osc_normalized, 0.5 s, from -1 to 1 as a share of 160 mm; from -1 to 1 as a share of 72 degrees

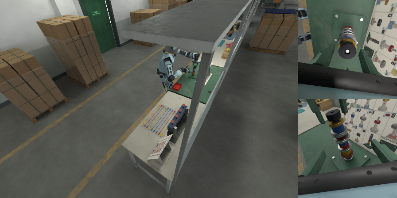R 441 -109 995, 74 60 -31, 63 -78 0, 110. L 500 -35 1049, 0 1 -100, 93 -38 -1, 59. Base. Camera 442 -2267 2272, -28 67 -69, 94 32 -7

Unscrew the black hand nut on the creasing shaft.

[0.000, 0.000, 0.000, 0.000, 0.000, 0.000, -1.00, 0.006, 0.005, 0.000, -0.010, 0.005, -0.459, -0.07, 0.000, 0.000, 0.000]
